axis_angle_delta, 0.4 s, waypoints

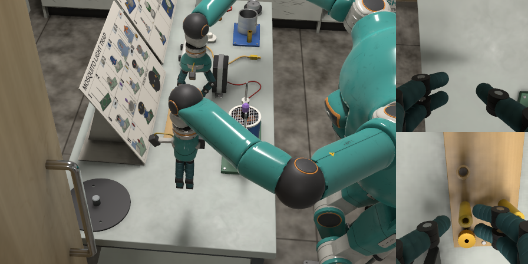R 548 -160 62, -1 0 -100, 100 -1 -1, 24, tips 0 -21 145, 12 19 146, -12 20 146. L 535 260 153, 0 0 -100, -1 -100 0, 29, tips 0 24 146, 12 -22 147, -12 -22 146. Base. Camera 444 1130 1140, 5 -72 -69, -100 -8 1

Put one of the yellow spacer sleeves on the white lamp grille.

right position: 0.0 -0.2 -0.8; rotation: -0.50 -0.84 -0.20 0.5; gripper: 2.5; thumb: 0.0 -0.1 0.1; index: 0.0 0.1 0.1; middle: 0.0 0.0 0.1
left position: 0.0 0.1 0.0; gripper: 2.8; thumb: 0.0 0.0 0.0; index: 0.0 0.0 0.0; middle: 0.0 -0.1 0.0
base: 0.0 0.0 0.0
